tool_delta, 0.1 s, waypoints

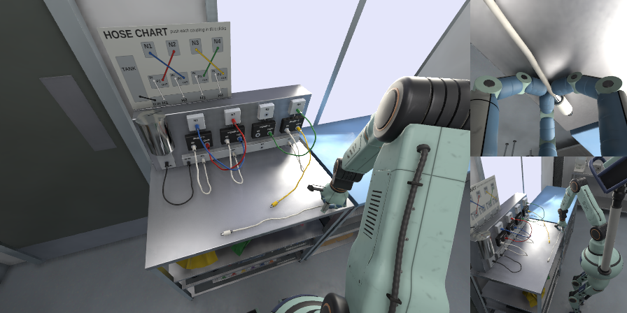R 399 697 393, 10 99 2, 71 -9 70, 5, tips 0 -11 131, 10 7 132, -9 3 131. Base. Head -15 45. Camera 695, 0 71 71, 100 0 0

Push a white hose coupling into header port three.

R502497464500498489495t500501500i495496498m504500499 B500500500 E499500
